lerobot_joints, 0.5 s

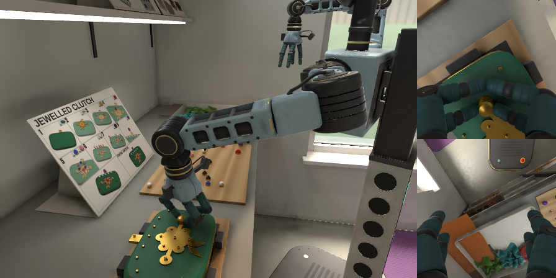R joints -1 140 24 114 -36 84 123, 365 -247 327, 0 0 -100, 0 100 0, 112, tips 19 -66 131, 19 66 131, -19 66 131, -19 -66 131. L joints 78 119 -95 98 -77 78 152, 222 585 53, -1 -17 -98, -100 6 0, 0, tips 19 6 108, 19 -6 108, -19 -17 108, -19 16 109. Torso joints 628. Base. Camera -167 1001 476, 58 -73 -36, -78 -62 0
{"right_j1.pos": -1.1, "right_j2.pos": 140.2, "right_j3.pos": 24.0, "right_j4.pos": 114.3, "right_j5.pos": -36.4, "right_j6.pos": 84.5, "right_j7.pos": 123.4, "right_grip.pos": 100, "right_thumb_x.pos": 18.6, "right_thumb_y.pos": -65.8, "right_thumb_z.pos": 131.2, "right_index_x.pos": 18.6, "right_index_y.pos": 65.7, "right_index_z.pos": 131.2, "right_middle_x.pos": -18.6, "right_middle_y.pos": 65.7, "right_middle_z.pos": 131.2, "right_ring_x.pos": -18.6, "right_ring_y.pos": -65.7, "right_ring_z.pos": 131.2, "left_j1.pos": 77.9, "left_j2.pos": 119.1, "left_j3.pos": -95.5, "left_j4.pos": 98.3, "left_j5.pos": -77.1, "left_j6.pos": 77.8, "left_j7.pos": 152.3, "left_grip.pos": 0, "left_thumb_x.pos": 18.6, "left_thumb_y.pos": 6.3, "left_thumb_z.pos": 107.8, "left_index_x.pos": 18.6, "left_index_y.pos": -6.3, "left_index_z.pos": 107.7, "left_middle_x.pos": -18.6, "left_middle_y.pos": -17.1, "left_middle_z.pos": 108.1, "left_ring_x.pos": -18.6, "left_ring_y.pos": 15.6, "left_ring_z.pos": 108.8, "t1.pos": 628.4, "forward.pos": 0.0, "left.pos": 0.0, "turn_left.pos": 0.0}

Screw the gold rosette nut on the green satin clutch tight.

{"right_j1.pos": -1.2, "right_j2.pos": 140.3, "right_j3.pos": 24.0, "right_j4.pos": 114.3, "right_j5.pos": -36.4, "right_j6.pos": 84.5, "right_j7.pos": 123.4, "right_grip.pos": 100, "right_thumb_x.pos": 18.6, "right_thumb_y.pos": -65.8, "right_thumb_z.pos": 131.2, "right_index_x.pos": 18.6, "right_index_y.pos": 65.7, "right_index_z.pos": 131.2, "right_middle_x.pos": -18.6, "right_middle_y.pos": 65.7, "right_middle_z.pos": 131.2, "right_ring_x.pos": -18.6, "right_ring_y.pos": -65.7, "right_ring_z.pos": 131.2, "left_j1.pos": 77.8, "left_j2.pos": 118.8, "left_j3.pos": -95.5, "left_j4.pos": 98.2, "left_j5.pos": -77.3, "left_j6.pos": 78.0, "left_j7.pos": 150.6, "left_grip.pos": 0, "left_thumb_x.pos": 18.6, "left_thumb_y.pos": 4.5, "left_thumb_z.pos": 105.8, "left_index_x.pos": 18.6, "left_index_y.pos": -2.5, "left_index_z.pos": 104.7, "left_middle_x.pos": -18.6, "left_middle_y.pos": -11.6, "left_middle_z.pos": 105.8, "left_ring_x.pos": -18.6, "left_ring_y.pos": 10.3, "left_ring_z.pos": 104.9, "t1.pos": 628.3, "forward.pos": -0.1, "left.pos": 0.1, "turn_left.pos": 0.0}
